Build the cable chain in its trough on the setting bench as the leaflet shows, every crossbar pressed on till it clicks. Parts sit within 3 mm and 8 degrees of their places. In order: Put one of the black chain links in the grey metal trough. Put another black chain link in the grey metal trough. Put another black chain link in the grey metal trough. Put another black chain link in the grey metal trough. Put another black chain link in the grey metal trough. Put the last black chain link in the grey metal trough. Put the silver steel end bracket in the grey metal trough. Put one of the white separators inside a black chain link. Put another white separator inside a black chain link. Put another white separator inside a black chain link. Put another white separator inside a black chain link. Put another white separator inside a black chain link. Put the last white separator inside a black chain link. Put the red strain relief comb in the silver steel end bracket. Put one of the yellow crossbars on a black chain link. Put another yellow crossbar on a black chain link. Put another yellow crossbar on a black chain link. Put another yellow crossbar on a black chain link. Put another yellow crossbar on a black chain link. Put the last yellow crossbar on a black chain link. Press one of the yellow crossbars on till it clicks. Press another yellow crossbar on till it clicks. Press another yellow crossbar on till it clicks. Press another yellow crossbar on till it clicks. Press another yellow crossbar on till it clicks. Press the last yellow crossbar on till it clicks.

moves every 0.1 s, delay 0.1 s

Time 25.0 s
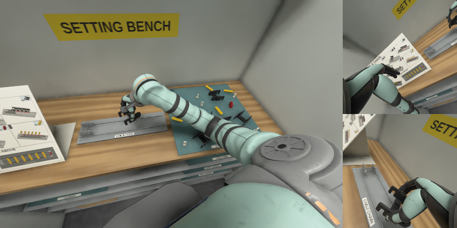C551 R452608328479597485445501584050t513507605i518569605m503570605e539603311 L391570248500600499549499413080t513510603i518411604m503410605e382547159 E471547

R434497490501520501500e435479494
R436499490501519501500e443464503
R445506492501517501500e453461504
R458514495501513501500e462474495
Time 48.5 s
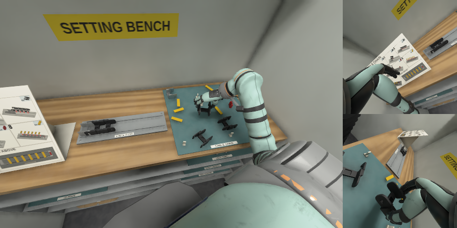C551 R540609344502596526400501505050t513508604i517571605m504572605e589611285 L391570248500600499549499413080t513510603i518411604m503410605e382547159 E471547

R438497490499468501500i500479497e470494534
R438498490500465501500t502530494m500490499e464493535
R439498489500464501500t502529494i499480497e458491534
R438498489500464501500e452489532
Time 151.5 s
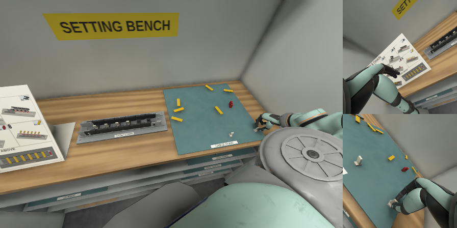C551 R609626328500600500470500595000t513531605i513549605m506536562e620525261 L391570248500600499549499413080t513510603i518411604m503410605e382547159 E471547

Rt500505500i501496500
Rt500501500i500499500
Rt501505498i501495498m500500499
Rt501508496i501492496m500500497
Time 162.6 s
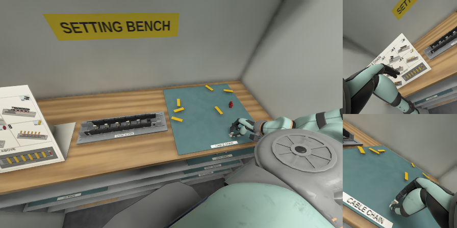C551 R576626321474597497489500599007t513525605i513553606m505537563e618522272 L391570248500600499549499413080t513510603i518411604m503410605e382547159 E471547

Ri501493500
Rt500505500i501494500
Rt500505500i501494499
Rt500503500i500497499
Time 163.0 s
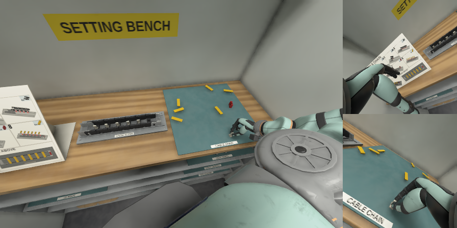C551 R576626321474597497489500599000t513531605i514546606m505537563e618522272 L391570248500600499549499413080t513510603i518411604m503410605e382547159 E471547

Rt501504498i501495498m500500499
Rt501508497i501491497m500500497
R500493499t501508497
R500481499t501508497m500500497
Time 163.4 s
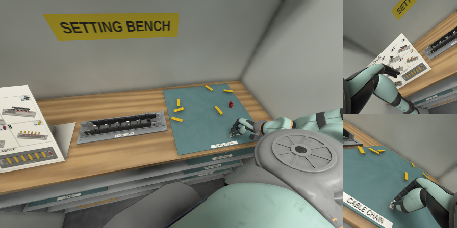C551 R576626321474597497489500599000t513532605i514545606m505537561e618522272 L391570248500600499549499413080t513510603i518411604m503410605e382547159 E471547

R499469501i502491497m500500497
R495457503
R483460512m500500497
R466478526501500500500
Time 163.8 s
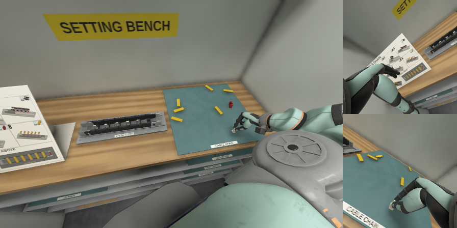C551 R574611322475597497489500599000t513532604i515544606m505537557e612509267 L391570248500600499549499413080t513510603i518411604m503410605e382547159 E471547

R453493537
R449499540m500500498
R449500539502501501500
R450499538
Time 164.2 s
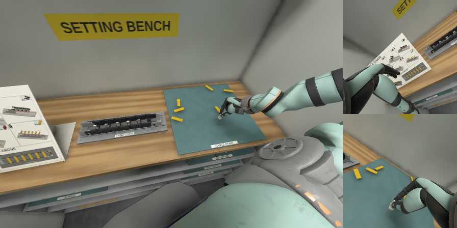C551 R557608335475597497489500599000t513532604i515544606m505537555e608510284 L391570248500600499549499413080t513510603i518411604m503410605e382547159 E471547

R450497537502501501500m500501498
R450497536
R448499532502501500500
R443499526
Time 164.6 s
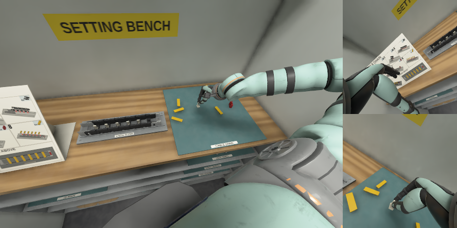C551 R532608354474597499490498600000t513532604i515544606m505538553e609546305 L391570248500600499549499413080t513510603i518411604m503410605e382547159 E471547

R439498515
R437498501502500500500
R440498485
R446498470502501500500e453525523
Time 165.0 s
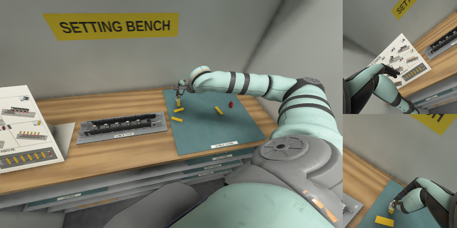C552 R509609359475597500491498600000t513532604i515544606m505538553e595564317 L391570248500600499549499413080t513510603i518411604m503410605e382547158 E471547

R451498460502501500500
R453498457502500500500
R461506464
R473520474
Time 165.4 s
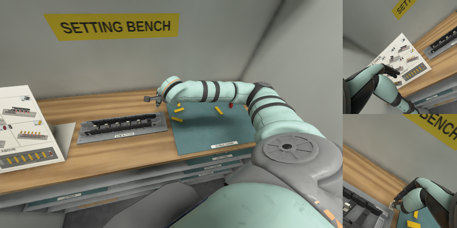C551 R484609342475597503491495600000t513532604i515544606m505538553e569577326 L391570248500600499549499413080t513510603i518411604m503410605e382547159 E471547

R485526485t502508498
R496524494
R501517499
R502507499
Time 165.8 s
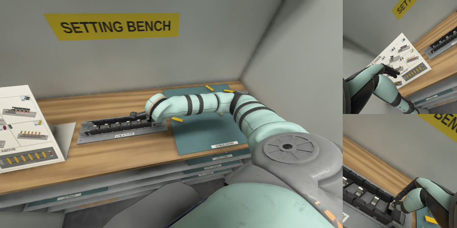C551 R478620336475597503491495600000t513532605i515544606m505538553e565584324 L391570248500600499549499413080t513510603i518411604m503410605e382547159 E471547

hold
hold
hold
R501500500501502500500
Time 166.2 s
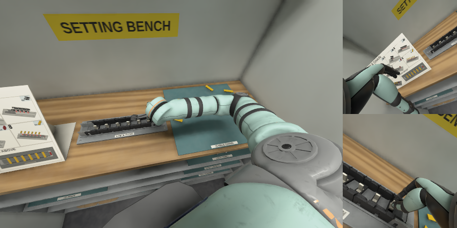C551 R478621336475597503491495599000t513532605i515544606m505538553e565585324 L391570248500600499549499413080t513510603i518411604m503410605e382547159 E471547

R502502500501504501500
R503503500500504501500
R502503500500502500500t503508497
R501503500
